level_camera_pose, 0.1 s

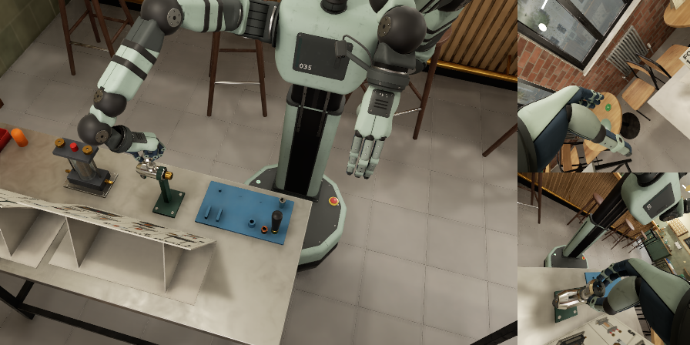R -249 904 669, -2 100 4, 90 0 44, 28, tips 13 19 104, 20 60 105, 5 58 105, -8 36 47. L 197 574 454, 0 100 0, 27 0 96, 81, tips 13 10 103, 18 -89 104, 3 -89 105, -11 -90 102. Base. Camera 1126, 4 82 57, 100 -4 0
R438726417498600504590500544028t500500500i500500500m500500500r500500500 L549644364500600500527500596081t500500500i500500500m500500500r500500500 B500500500

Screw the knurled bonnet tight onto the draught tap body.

R438727417498600504590500544013t502517496i499491498m500493497 L549643364
